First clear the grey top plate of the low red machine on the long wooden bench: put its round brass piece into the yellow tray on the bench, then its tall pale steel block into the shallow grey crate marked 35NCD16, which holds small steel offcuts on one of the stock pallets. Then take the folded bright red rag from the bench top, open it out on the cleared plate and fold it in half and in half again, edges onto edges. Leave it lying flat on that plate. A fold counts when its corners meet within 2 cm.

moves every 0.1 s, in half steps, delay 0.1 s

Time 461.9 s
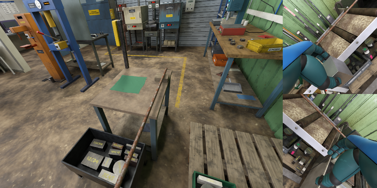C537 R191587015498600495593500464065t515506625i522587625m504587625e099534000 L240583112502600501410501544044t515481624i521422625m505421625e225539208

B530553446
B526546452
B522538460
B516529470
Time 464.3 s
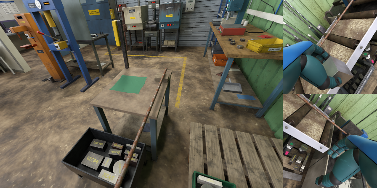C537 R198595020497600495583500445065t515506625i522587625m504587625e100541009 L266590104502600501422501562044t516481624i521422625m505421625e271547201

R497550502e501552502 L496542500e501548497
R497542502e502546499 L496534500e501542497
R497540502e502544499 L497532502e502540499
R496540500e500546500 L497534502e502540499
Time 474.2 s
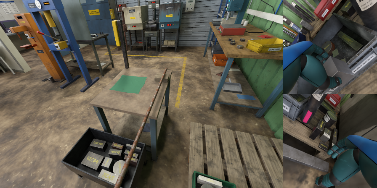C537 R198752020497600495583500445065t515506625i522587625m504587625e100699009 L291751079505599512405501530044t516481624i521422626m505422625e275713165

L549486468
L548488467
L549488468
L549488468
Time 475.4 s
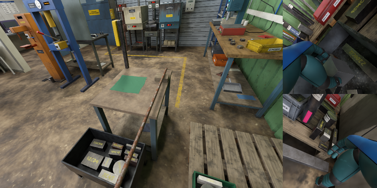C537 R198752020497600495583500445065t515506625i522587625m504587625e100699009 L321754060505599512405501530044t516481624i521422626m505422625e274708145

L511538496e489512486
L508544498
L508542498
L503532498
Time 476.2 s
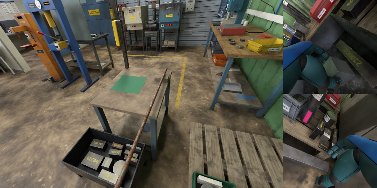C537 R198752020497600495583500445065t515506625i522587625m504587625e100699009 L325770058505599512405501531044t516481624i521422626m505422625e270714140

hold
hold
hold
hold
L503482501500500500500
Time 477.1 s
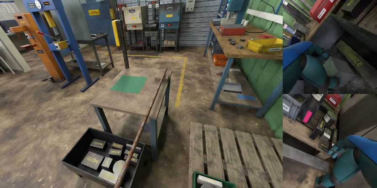C537 R198752020497600495583500445065t515506625i522587625m504587625e100699009 L325770058505599512405501531044t516481624i521422626m505422625e270713140

L498490501
L498494501
L498502504
L499508505
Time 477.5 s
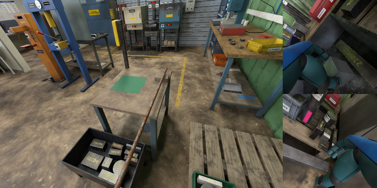C537 R198752020497600495583500445065t515506625i522587625m504587625e100699009 L325771058505599512405501531044t516481624i521422626m505422625e270714140

L497512507
L498512504
L497514502
L498514501
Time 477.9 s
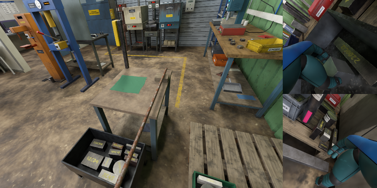C537 R198752020497600495583500445065t515506625i522587625m504587625e100699009 L325776059505599512405501531044t516481624i521422626m505422625e269716140

L498514501
L500512500
L499512498
L499512498
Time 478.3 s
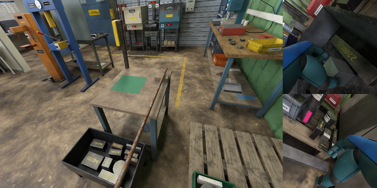C537 R198752020497600495583500445065t515506625i522587625m504587625e100699009 L325781059505599512405501531044t516481624i521422626m505422625e267718139

L500508500
L498502501
L498498501
L500498500
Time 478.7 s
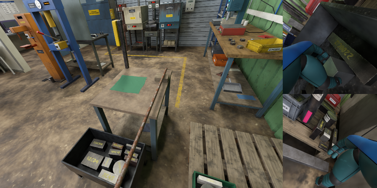C537 R198752020497600495583500445065t515506625i522587625m504587625e100699009 L324786059505599512405501531044t516481624i521422626m505422625e266720138

L500500500
L498498501
L498496501
L499494503
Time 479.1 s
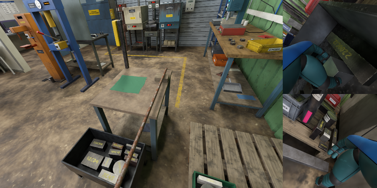C537 R198752020497600495583500445065t515506625i522587625m504587625e100699009 L324787059505599512405502531044t516481624i521422626m505422625e265720137

hold
hold
L499500503t500485497i500510498m499505499
Lt500501500i500501500m500501500
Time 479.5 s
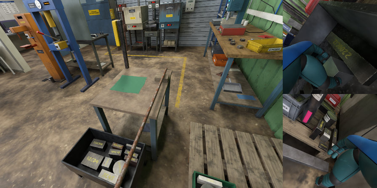C537 R198752020497600495583500445065t515506625i522587625m504587625e100699009 L324787059506599512405502531044t516481624i521422626m505422625e265720137

Lt500502500i500498500m500498500
Lt500504500i500496500m501496500
Lt500510500i500492500m500491500
Lt499509499m500493500
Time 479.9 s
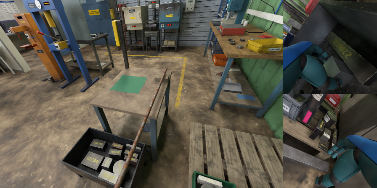C537 R197752020497600495583500445065t515506625i522587625m504587625e100699009 L325787059506599512405502531051t516485625i521419626m505418625e265721137

Lt499505500i500498500m499499501
Lt499500500
Lm499502500
Lt500499500
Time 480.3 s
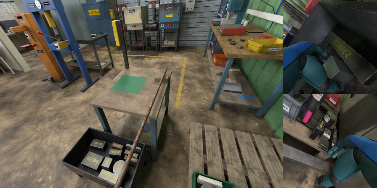C537 R197752020497600495583500445065t515506625i522587625m504587625e100699009 L324788059505599512405501531061t515491624i521415626m504415626e265721137

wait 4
L500500500
hold
L500500500
hold
hold
hold
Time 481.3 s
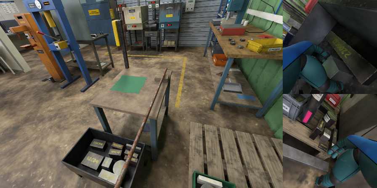C537 R197752020497600495583500445065t515506625i522587625m504587625e100699009 L324788059505599512405501531061t515491624i521415626m504416625e264721136

L500486500e509492504
L499474503
L501450502
L499430503
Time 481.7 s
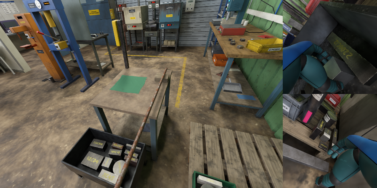C537 R197752020497600495583500445065t515506625i522587625m504587625e100699009 L324785059506599512405502531061t515491624i521415626m504416625e266720137

L500418500
L498420501
L498422501
L498424504
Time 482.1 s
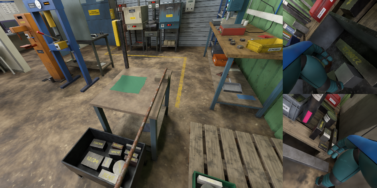C537 R197752020497600495583500445065t515506625i522587625m504587625e100699009 L324770059506599512405502531061t515491624i521415626m504416625e270715141

L489432509e516472518
L482446513498502501500
L486468511
hold
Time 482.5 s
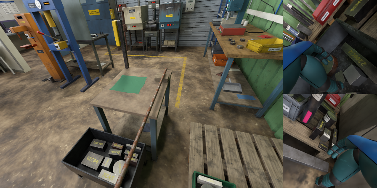C537 R197752020497600495583500445065t515506625i522587625m504587625e100699009 L322758061506599511405502531061t515491624i521415626m504416625e273710145

L498498501
hold
hold
L477492516498502501500
L454488532497506502500
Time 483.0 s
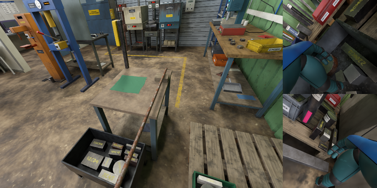C537 R197752020497600495583500445065t515506625i522587625m504587625e100699009 L321757061505599511405502532061t515491624i521415626m504415625e274710146

L440490543495508503500
L437494543495508503500
L434496545495508503500
L436496546495508503500e502504562
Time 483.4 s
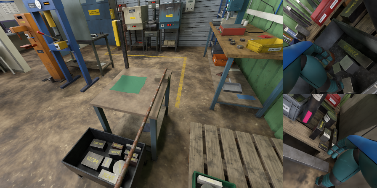C537 R197752020497600495583500445065t515506625i522587625m504587625e100699009 L309756069504600507407501537061t515491624i521415626m504415625e275712158

L436496546495508503500
L435496544495508503500
L435494544495508503500
L436494546498508504500
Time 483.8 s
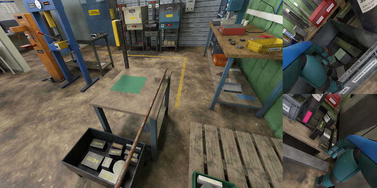C537 R197752020497600495583500445065t515506625i522587625m504587625e100699009 L296756078503600503409502542061t515491624i521415626m504415625e275713171

L439494546498508504500
L442492547497510502500
L443488549498514501500e495486554
L445486552501514502500
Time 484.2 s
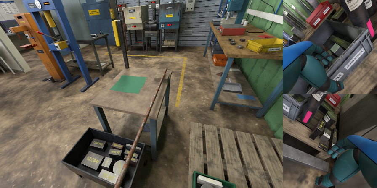C537 R197752020497600495583500445065t515506625i522587625m504587625e100699009 L284755087502600500412502548061t515491624i521415626m504415625e273714181

L446486554501514502500
L448486553501516502500
L446484554500516500500
L448486553500514500500
